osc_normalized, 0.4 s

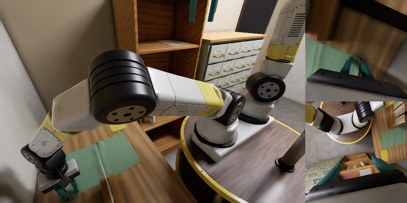R 355 30 1359, 0 0 -100, 0 100 0, 110. L 243 719 771, 0 0 -100, -14 99 0, 30. Camera -147 581 1363, 73 -44 -53, -51 -86 1

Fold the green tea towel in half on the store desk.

[0.000, 0.002, 0.000, 0.000, 0.000, 0.000, -1.00, 0.004, 0.175, 0.071, 0.000, 0.000, 0.000, 0.45]
